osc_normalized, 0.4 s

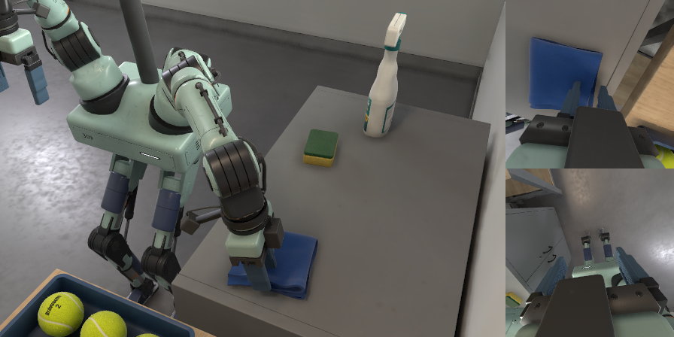R 296 24 1095, 0 0 -100, 0 -100 0, 94. L 387 583 940, -10 19 -98, 98 20 -6, 35. Camera 872 791 1581, -71 -33 -63, -43 91 0

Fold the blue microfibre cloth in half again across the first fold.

[0.000, 0.000, 0.000, 0.000, 0.000, 0.000, -1.00, -0.008, 0.004, -0.045, 0.008, 0.006, -0.002, 0.25]
